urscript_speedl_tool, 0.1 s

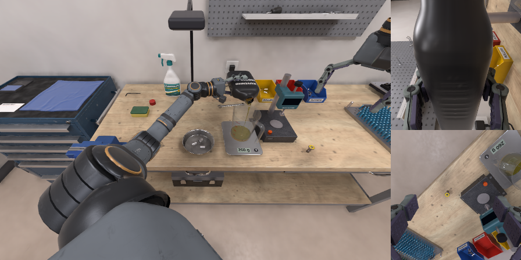R 381 228 320, 0 100 -1, -70 0 71, 106. L 216 360 632, 97 -1 24, 1 100 1, 56. Camera 579, 0 73 69, 100 0 0

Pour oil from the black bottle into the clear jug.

speedl(in_tool([0.000, 0.000, 0.000, 0.00, 0.00, 0.00]), a=5) # right
rq_move(0) # right
speedl(in_tool([0.000, 0.000, 0.000, 0.00, 0.00, 0.00]), a=5) # left
rq_move(143) # left
